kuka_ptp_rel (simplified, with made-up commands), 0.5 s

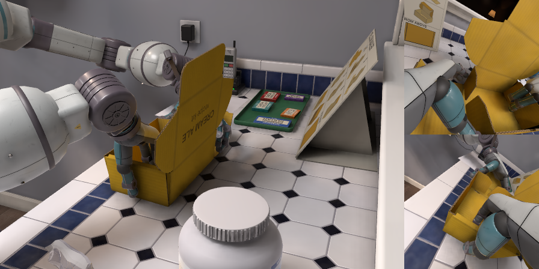R joints 99 32 -71 95 93 -69 -32, 709 39 29, 0 -1 -100, 1 100 -1, 20, tips 22 30 153, 23 83 155, 8 59 102. L joints 57 64 -32 110 90 -39 48, 715 241 53, -1 -83 -56, -100 -5 9, 119, tips 21 28 143, 29 -143 145, 6 -145 145. Torso joints 425. Base. Camera 1149 -580 474, -39 82 -41, 90 43 0

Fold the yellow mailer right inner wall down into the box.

R: PTP_REL {A1 0.79, A2 0.19, A3 0.67, A4 0.42, A5 0.58, A6 -0.97, A7 0.55}
R: GRIP(3.3)
R: SET_thumb({thumb_x -0.7, thumb_y 2.8, thumb_z -0.4})
R: SET_index({index_x -0.5, index_y 1.1, index_z -0.2})
R: SET_middle({middle_x 0.7, middle_y -2.8, middle_z -6.3})
L: PTP_REL {A1 -0.08, A2 0.10, A3 0.04, A4 0.12, A5 0.00, A6 0.08, A7 0.05}
L: SET_index({index_x 0.6, index_y -1.0, index_z -1.1})
